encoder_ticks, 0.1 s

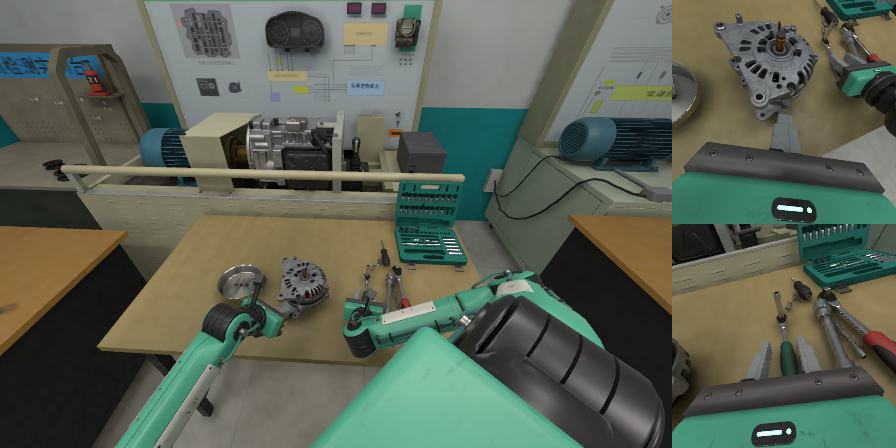R joints 7 58 -55 112 -27 -94 -64, 445 -482 32, 57 -74 -36, -79 -61 1, 38. L joints 38 2 -63 89 -138 59 -9, 520 -229 103, 19 -68 -70, -96 -27 0, 0. Torso joints 680. Camera 119 -60 734, 59 -52 -62, -67 -75 0
2122,2709,1417,3322,1744,980,1319,38,2479,2068,1328,3056,475,2715,1943,0,680

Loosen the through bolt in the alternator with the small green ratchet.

2113,2708,1408,3316,1729,995,1332,38,2479,2068,1328,3056,475,2715,1943,0,680
